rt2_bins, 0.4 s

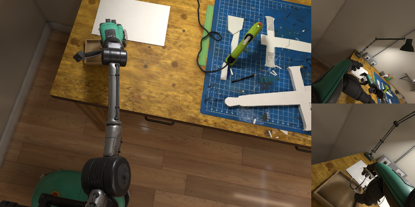R 728 -105 80, 27 14 -95, 90 32 30, 58, tips 16 11 124, 21 84 125, 4 85 125, -13 87 122, -28 86 109. L 499 118 337, 34 -93 -12, -92 -35 18, 96, tips 15 12 123, 21 -106 124, 4 -106 125, -13 -107 122, -28 -104 102. Camera 283 -316 848, 30 -1 -95, 18 -98 7

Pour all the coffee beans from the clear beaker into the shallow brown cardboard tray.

0 127 130 118 83 109 128 141 128 128 128 128 128 128 128 127 128 128 127 128 128 128 128 128 128 128 128 128 128 0 128 128 128 128 128 128 128 128 128 128 128 128 128 128 128
